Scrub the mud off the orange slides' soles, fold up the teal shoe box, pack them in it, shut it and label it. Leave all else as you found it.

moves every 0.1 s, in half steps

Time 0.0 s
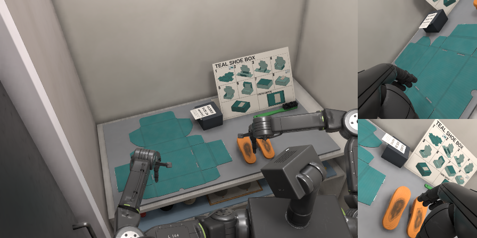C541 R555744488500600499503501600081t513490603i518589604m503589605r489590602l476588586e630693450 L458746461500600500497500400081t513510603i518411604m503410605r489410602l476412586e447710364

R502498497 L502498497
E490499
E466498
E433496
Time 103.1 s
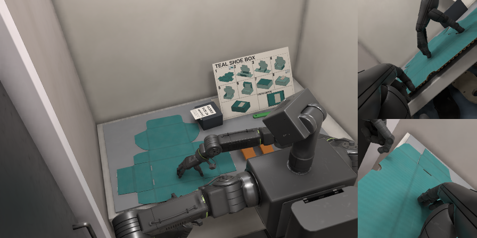C541 R489790486497600499400497499081t513489603i517589604m503590605r489590602l477588586e588740490 L471795450488588545523547415026t514487591i513434591m505463563r492466555l482467550e448709377

hold
hold
hold
hold
Rt505505501 L501482499
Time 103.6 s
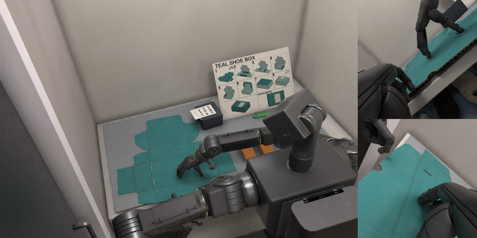C541 R489790486496600499400496498081t513489603i517589604m503590605r489590602l477588586e588740490 L471795450488588545523547415026t514487591i513434591m505463563r492466555l482467550e448709377

L501466499
Rt505505502 L501452499
Rt505506502 L501446501500500500500e519466456
L497450508497500500500
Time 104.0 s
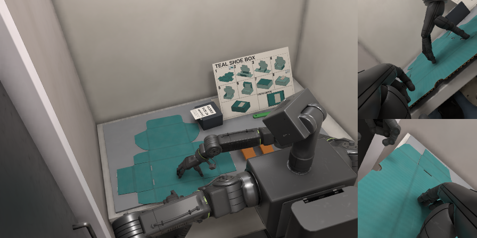C541 R489790486497600499400497498081t513489603i517589604m503590605r489590602l477588586e588740490 L471789450488588545523547414026t514487591i513434591m505463563r492466555l482467550e450705371

L491454520496498499500
R503504497 L484458532490498496500
Rt505506502 L475458543486496494500
L468458553480496494500
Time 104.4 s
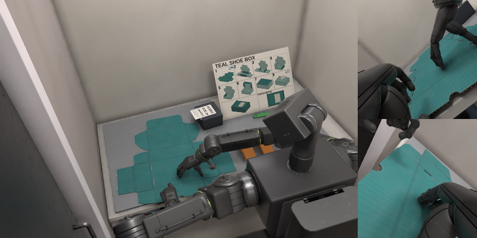C541 R489790486497600499400497498081t513489603i517589604m503590605r489590602l477588586e588739490 L468782454489591540525542412026t514487591i513434591m505463563r492466555l482467550e452701368

Rt505507502 L464458563479494493500
L462460570476494493500
L461466574478494491500
L463472574478494491500
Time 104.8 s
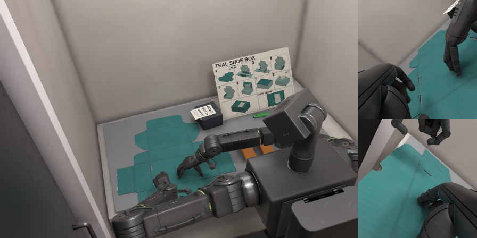C541 R489790486497600499400497498081t513489603i517589604m503590605r489590602l477588586e588739490 L462776465492596527529528409026t514487591i513434591m505463563r492466555l482467550e450699372

Rt504507502 L462480573480494491500
L462488573482496493500
Rt504507501 L462494576483496494500
Rt504506501 L460500580485496495500
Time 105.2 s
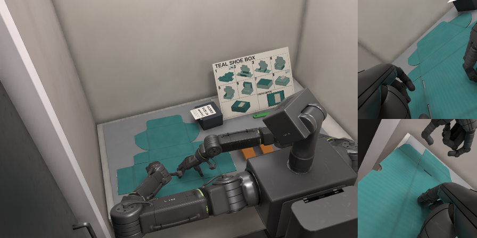C541 R489790486497600499400497498081t513489603i517589604m503590605r489590602l477588586e588739490 L455774477496599516532516407026t514487591i513434591m505463563r492466555l482467550e447704381

L459504584485496495500
Rt504505501 L457510591485496495500
Rt503503500 L455514597485496495500
L454518600485496495500
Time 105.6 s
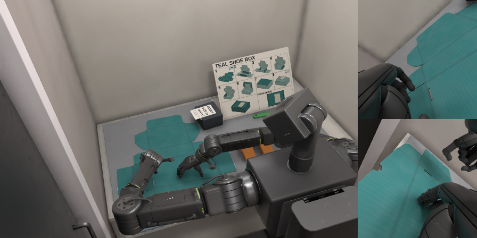C541 R489790486497600499400497499081t514491603i517589604m503590605r489590602l477588586e588739490 L448775492499600506535507406026t514487591i513434591m505463563r492466555l482467550e445716394

L454518600485496495500
L457520597486496497500e515552611
Rt504503501 L459522593486496497500
L460524586489496497500
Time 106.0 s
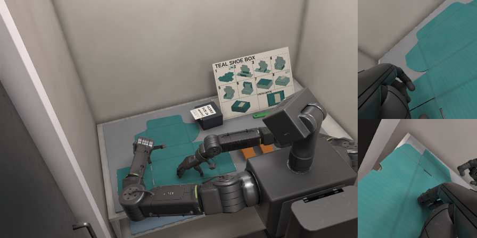C541 R489790486497600500400497499081t514490603i517589604m503590605r489590602l477588586e588739490 L440779508502600498537497407026t514487591i513434591m505463563r492466555l482467550e446725412

Rt503503500 L462526579490496498500
L466526569492496500500
L472526558493496501500
Rt502504501 L481528541
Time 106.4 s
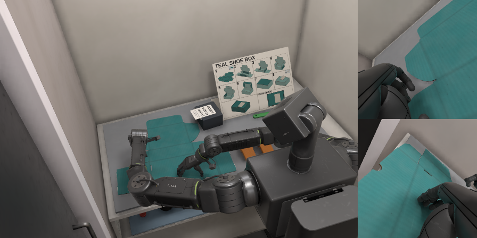C541 R489790486497600499400497499081t514490602i517589604m503590605r489590602l477588586e588739490 L434783520505600492538490408026t514487591i513434591m505463563r492466555l482467550e452730428

L487526527497498503500
L491528514
Rt501504501 L494530506
L499528501
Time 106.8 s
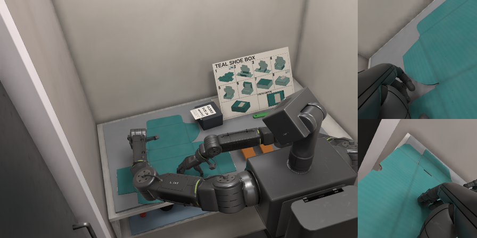C541 R489790486497600499400497499081t514490602i517589604m503590605r489590602l477588586e588739490 L432788524504599490539489408026t514487591i513434591m505463563r492466555l482467550e455732434

L500524500
L503516500500500500500
hold
hold
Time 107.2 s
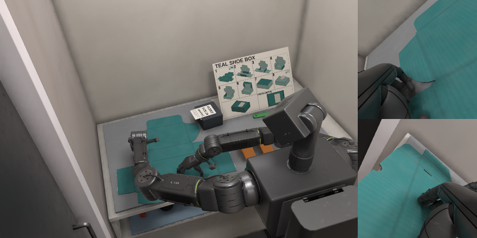C541 R489790486497600499400497499081t514490602i517589604m503590605r489590602l477588586e588739490 L432792524504599490539489408026t514487591i513434591m505463563r492466555l482467550e456734434

Rt501504500
hold
Rt500503500
hold
hold
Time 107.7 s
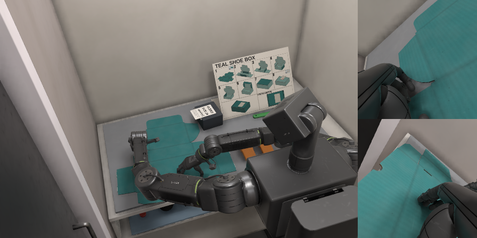C541 R489790486496600499400496499081t513490602i517589604m503590605r489590602l477588586e588739490 L432792524504599490539489408026t514487591i513434591m505463563r492466555l482467550e456734434

Rt500503501
hold
hold
hold
hold
hold
hold
hold
hold
hold
hold
Rt499503500
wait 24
Rt498503501
hold
hold
hold
L501502499
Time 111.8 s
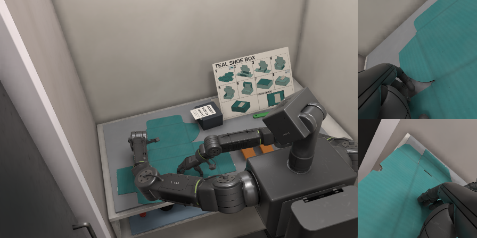C541 R489790486496600499400496499081t513491602i517589604m503590605r489590602l477588586e588739490 L432792524504599490539489408026t514487591i513434591m505463563r492466555l482467550e456734434

L501508499
L503510497
L503510497
L503506494
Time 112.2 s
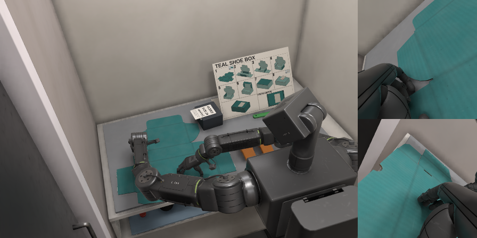C541 R489790486496600499400496499081t513491602i517589604m503590605r489590602l477588586e588739490 L432793524504599490539489408026t514487591i513434591m505463563r492466555l482467550e456734435

L503504492
L504502487i500500501
L505502485
L505502485
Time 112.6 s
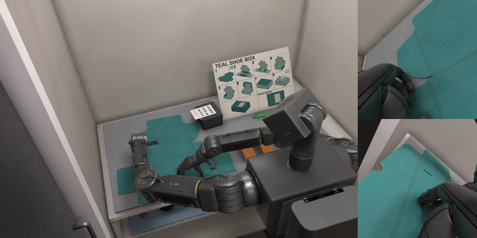C541 R489790486496600499400496499081t513491603i517589604m503590605r489590602l477588586e588739490 L432793522504599491539490408026t514487591i513433591m505463563r492466555l482467550e455734433

L504502485
hold
L503504492i500502501
L503504494i500503501
hold
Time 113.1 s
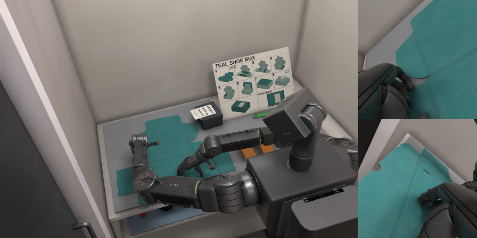C541 R489790486496600499400496499081t513491603i517589604m503590605r489590602l477588586e588739490 L433793521504600491539490408027t514487591i513432592m505463563r492466555l482467550e454734431

Li500504501
Li500505501
hold
hold
Li501506500
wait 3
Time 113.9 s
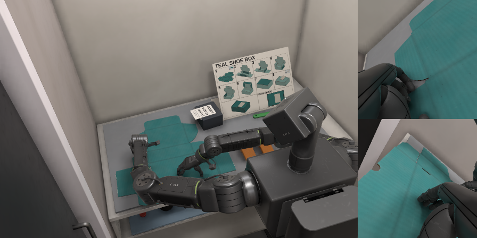C541 R489790486496600499400496499081t513491603i517589604m503590605r489590602l477588586e588739490 L432793521504600491539490408026t514487591i513434591m505463563r492466555l482467550e454734431

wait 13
Li500503500
hold
Rt499503500
hold
hold
hold
hold
hold
hold
hold
hold
hold
hold
hold
Li500502500
hold
hold
hold
hold
hold
hold
hold
hold
R503492500
R501482501
R503478506500500500500 L503502494i500502501
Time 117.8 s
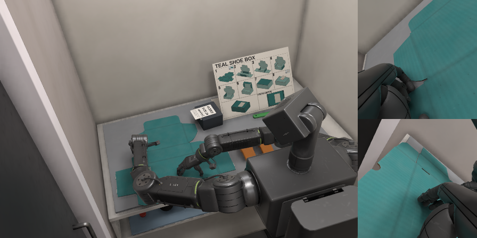C541 R489789486496600499400496499081t513493602i517589604m503590605r489590602l477588586e588739490 L432793521504599491539490408026t514487591i513434591m505463563r492466555l482467550e454734431

R506480509 L503502489
R508486514501500496500 L503502480
R508490517500500494500 L505502473
R510494519502500493500 L505504465
